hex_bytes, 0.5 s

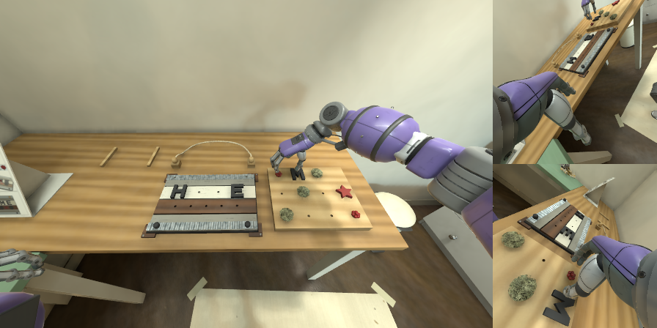R 146 440 394, 0 100 0, -100 0 -1, 57, tips 15 11 124, 24 83 125, 6 83 125, -10 41 66. L -458 392 28, 0 100 0, -50 0 -86, 93, tips 15 8 124, 21 -98 127, 4 -102 125, -12 -103 122. Base. Head 0 47. Camera 500, 0 73 69, 100 0 0

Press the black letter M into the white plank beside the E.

7545A281580B7FF81B66880080080080080080080080080080080080080080080080080080006A800800800800800800800800800800800800800800800800800
